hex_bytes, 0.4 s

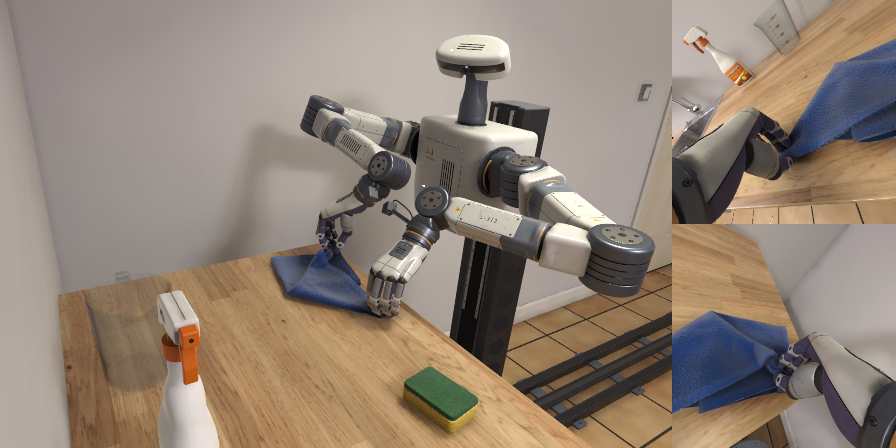R 15 466 1004, -3 100 1, -97 -3 25, 0, tips 18 43 123, 21 60 125, 4 56 125, -12 53 121, -28 56 109. L 112 504 823, -9 99 -8, 71 12 70, 11, tips 15 -33 124, 21 -59 125, 4 -59 125, -13 -54 122, -27 -59 109. Camera 521, 2 38 93, 100 -4 0

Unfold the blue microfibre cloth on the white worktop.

800800800800800800FFF8008008008008008008008008008008008008008008007F57D97FE800800800FFF7FD7D380A8008337FF80084080080083280A7FD85D801
